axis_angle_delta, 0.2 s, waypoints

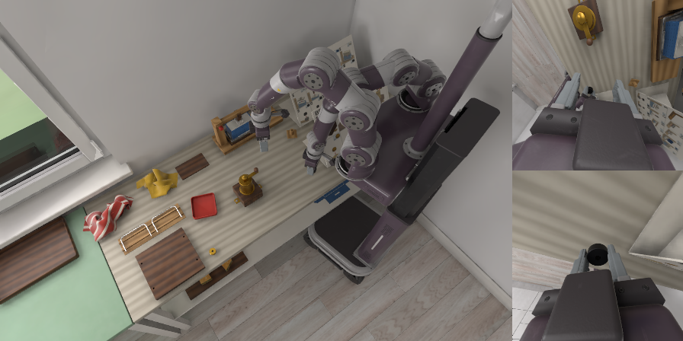R 250 149 78, 0 0 -100, 32 -95 0, 37. L 392 300 317, 0 0 -100, 76 -66 0, 62. Base. Camera -148 788 1345, 39 -32 -86, -72 -69 -7

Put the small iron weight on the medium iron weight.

right position: -0.2 -0.1 0.1; rotation: 0.29 -0.96 0.01 0.2; gripper: 2.5
left position: -0.3 -0.1 0.1; rotation: 0.24 -0.97 -0.02 0.2
base: 1.0 0.3 0.0
